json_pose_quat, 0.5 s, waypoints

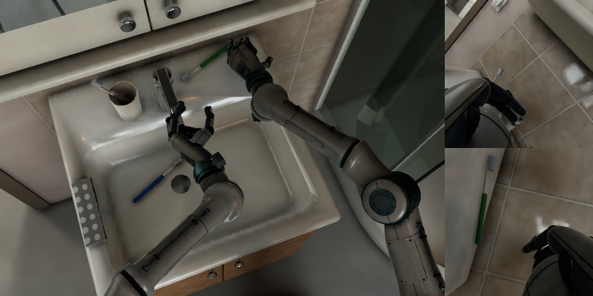R 850 -117 950, 68 -57 -45, 69 71 15, 65, tips 15 -10 122, 16 103 119, 6 37 87, -9 32 79, -18 32 70. L 664 88 1079, 85 -51 -11, -49 -86 14, 44, tips 15 -18 122, 24 -77 123, 6 -77 123, -9 -32 79, -18 -32 70. Camera 231 169 1950, 35 -12 -93, -32 -95 0
{"right": {"position": [0.850, -0.117, 0.950], "rotation": [0.506, 0.358, 0.772, -0.137], "gripper": 0.065, "thumb": [0.015, -0.010, 0.122], "index": [0.016, 0.103, 0.119], "middle": [0.006, 0.037, 0.087], "ring": [-0.009, 0.032, 0.079], "little": [-0.018, 0.032, 0.070]}, "left": {"position": [0.664, 0.088, 1.079], "rotation": [0.220, 0.730, -0.147, 0.630], "gripper": 0.044, "thumb": [0.015, -0.018, 0.122], "index": [0.024, -0.077, 0.123], "middle": [0.006, -0.077, 0.123], "ring": [-0.009, -0.032, 0.079], "little": [-0.018, -0.032, 0.070]}}

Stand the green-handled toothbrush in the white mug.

{"right": {"position": [0.870, -0.053, 0.914], "rotation": [0.580, 0.183, 0.779, -0.154], "middle": [0.006, 0.036, 0.087], "ring": [-0.009, 0.031, 0.078], "little": [-0.018, 0.032, 0.071]}, "left": {"position": [0.679, 0.070, 1.111], "rotation": [0.257, 0.671, -0.071, 0.692], "gripper": 0.045, "index": [0.024, -0.078, 0.123], "ring": [-0.008, -0.031, 0.078], "little": [-0.017, -0.033, 0.071]}}
